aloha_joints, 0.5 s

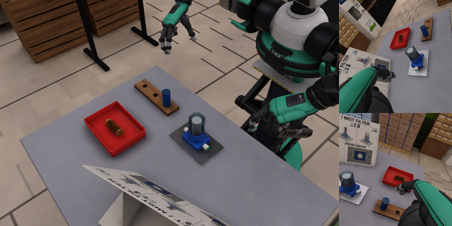R joints 98 86 -56 134 -85 75 -122, 411 -211 244, 0 34 -94, 100 0 0, 96, tips 15 -12 123, 24 106 124, 6 106 125, -9 40 66, -21 39 60. L joints 128 82 -91 121 109 -73 -3, 431 239 231, 0 0 -100, -71 71 0, 96, tips 15 12 123, 24 -106 124, 6 -106 126, -10 -40 66, -21 -39 59. Torso joints 207. Base. Camera 904 468 809, -36 -57 -74, -82 57 -5
[2.226, 1.429, -1.594, 2.107, 1.907, -1.279, -0.053, 1.00, 0.015, 0.012, 0.123, 0.024, -0.106, 0.124, 0.006, -0.106, 0.126, -0.010, -0.040, 0.066, -0.021, -0.039, 0.059, 1.703, 1.507, -0.979, 2.340, -1.491, 1.317, -2.132, 1.00, 0.015, -0.012, 0.123, 0.024, 0.106, 0.124, 0.006, 0.106, 0.125, -0.009, 0.040, 0.066, -0.021, 0.039, 0.060, 0.207, 0.000, 0.000, 0.000]

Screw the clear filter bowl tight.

done
